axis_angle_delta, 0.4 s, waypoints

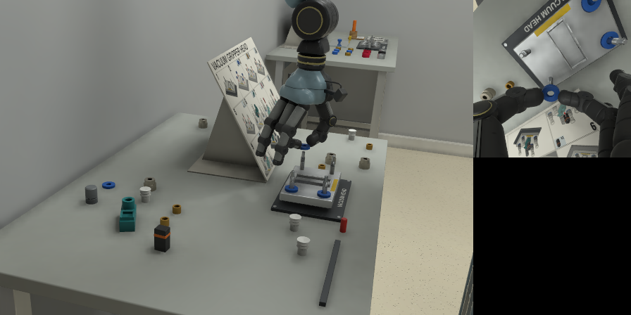R 365 36 93, 0 0 -100, 52 86 0, 19, tips 0 -24 158, 30 95 176, 0 18 160, -30 95 177. Base. Camera 49 1141 488, 37 -86 -35, -91 -41 5

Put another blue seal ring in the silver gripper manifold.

position: 0.0 -0.2 -0.4; gripper: 0.4; thumb: 0.0 0.9 -0.5; index: 0.0 0.0 0.0; middle: 0.0 -1.3 -0.7; ring: 0.0 0.0 0.0
base: 0.0 0.0 0.0
